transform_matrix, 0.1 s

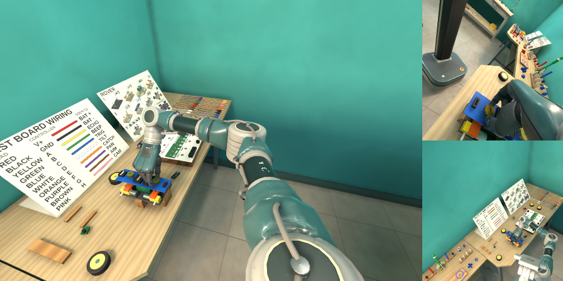R 531 -310 873, -1 0 -100, -34 94 0, 9, tips 12 30 124, 15 63 125, 7 45 63, -10 42 56, -22 42 51. Base. Head -53 37. Camera 107 -75 1382, 48 -64 -60, -80 -60 0
matrix: -0.939 -0.343 -0.006 0.531 -0.343 0.940 -0.002 -0.310 0.006 0.000 -1.000 0.873; gripper: 0.009; thumb: 0.012 0.030 0.124; index: 0.015 0.063 0.125; middle: 0.007 0.045 0.063; ring: -0.010 0.042 0.056; little: -0.022 0.042 0.051
base: 0.000 0.000 0.000
head: -0.931 0.638

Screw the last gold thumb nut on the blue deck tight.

matrix: -0.974 -0.226 -0.006 0.529 -0.226 0.974 -0.001 -0.311 0.006 0.001 -1.000 0.873; gripper: 0.000; thumb: 0.022 0.055 0.115; index: 0.020 0.039 0.116; ring: -0.011 0.043 0.056; little: -0.021 0.041 0.051
head: -0.928 0.639
